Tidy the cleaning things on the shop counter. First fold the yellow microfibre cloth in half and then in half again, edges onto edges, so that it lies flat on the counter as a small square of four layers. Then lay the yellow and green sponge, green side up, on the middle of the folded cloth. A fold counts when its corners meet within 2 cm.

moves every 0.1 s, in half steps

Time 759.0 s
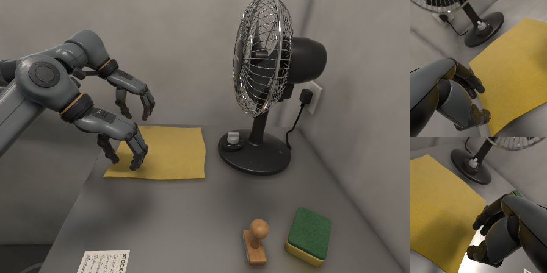C533 R459587355505600500600495506029t517524623i526570625m506570624r485570621e388582287 L454587405505600500400505494030t517476623i526430625m506430624r485430621e341565416

R498500501 L500500500
hold
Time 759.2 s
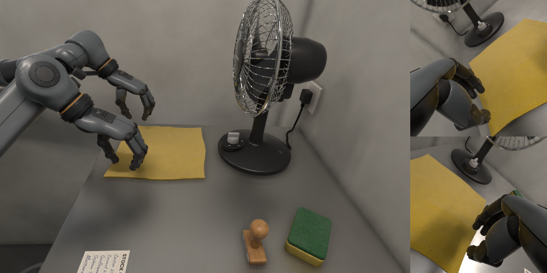C533 R459588355505600500600495506029t517524623i526570625m506570624r485570621e388582287 L454587406505600500400505494030t517476623i526430625m506430624r485430621e341565416

R498500501
R486510503e505498484 L494510501500502500500
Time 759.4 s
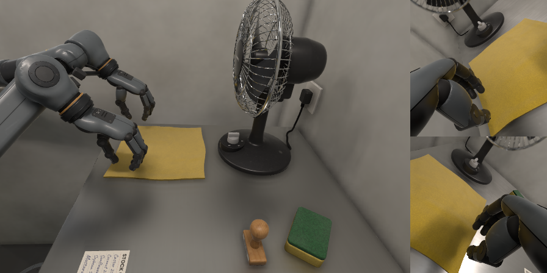C533 R459588355505600500600495506029t517524623i526570625m506570624r485570621e388582287 L454587405505600500400505494030t517476623i526430625m506430624r485430621e341565416

R471520506500502500500e509494466 L489522501
R473526505e514492461 L489528501
